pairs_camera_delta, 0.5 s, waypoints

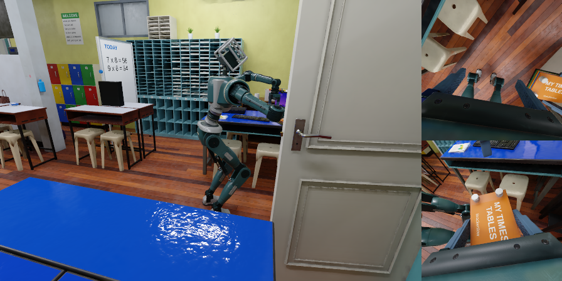R 568 -160 1623, -20 36 91, 97 -7 24, 90. L 536 -282 1798, -2 94 33, 25 33 -91, 110. Base. Camera 540, 1 -94 -33

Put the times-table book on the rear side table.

R: position x=+0 y=+0 z=+0 rotation rx=+0.1 ry=+0.0 rz=+0.0 grip=-10 | L: position x=+0 y=+0 z=+0 | base forward=+0 left=+0 turn_left=-11.9
